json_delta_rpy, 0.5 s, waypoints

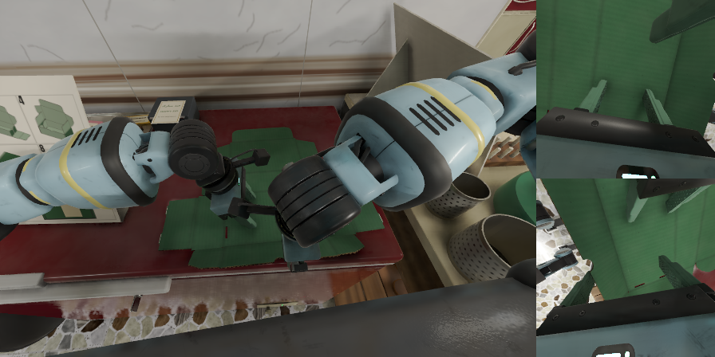R 360 -75 52, 26 -2 -97, 96 -5 26, 110. L 439 -2 17, -2 -35 -94, -100 8 -1, 64. Base. Head -8 52. Camera 204 -11 429, 61 -9 -79, -14 -99 0

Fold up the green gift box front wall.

{"right": {"position": {"x": 12.4, "y": -0.2, "z": 4.5}, "rotation": {"roll": 0.9, "pitch": 3.0, "yaw": -0.5}}, "left": {"position": {"x": -3.6, "y": 0.0, "z": -9.9}, "rotation": {"roll": 0.2, "pitch": 0.6, "yaw": -0.5}, "grip": 0.59}, "base": {"forward": 0.0, "left": 0.1, "turn_left": 0.0}}
